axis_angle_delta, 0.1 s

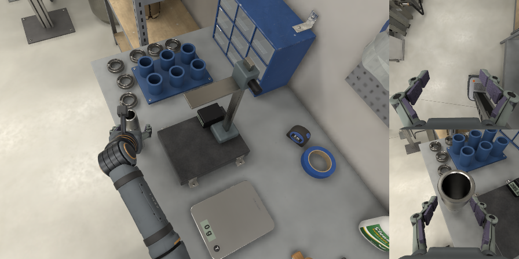R 562 -394 130, 64 -29 -71, -40 -92 0, 75. L 425 345 467, 41 15 -90, 8 -99 -13, 106. Camera 171 -359 839, 39 -26 -88, -44 -89 6

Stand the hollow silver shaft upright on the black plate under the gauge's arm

right position: 0.2 0.0 -0.2; rotation: -0.13 -0.94 0.30 0.2
left position: 0.0 0.0 0.0
